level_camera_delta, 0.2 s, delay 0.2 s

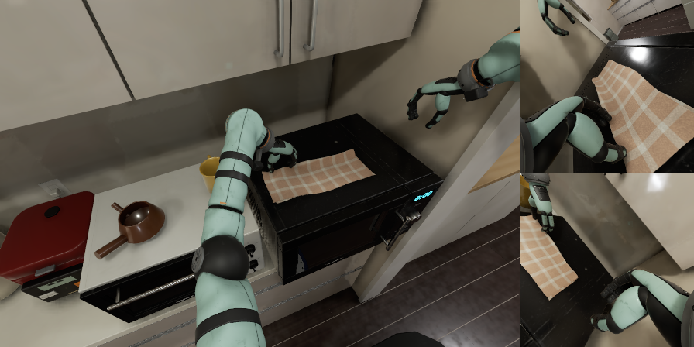R 358 336 479, 0 100 0, -43 0 90, 30, tips 13 18 104, 18 60 105, 3 60 105. L 26 474 486, -6 99 14, -94 0 -35, 44, tips 12 -11 105, 18 -67 105, 3 -68 105. Camera 507, -5 71 70, 100 7 0

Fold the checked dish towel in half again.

R501500500t500500500 L588489483486500495499t500500500i500500500
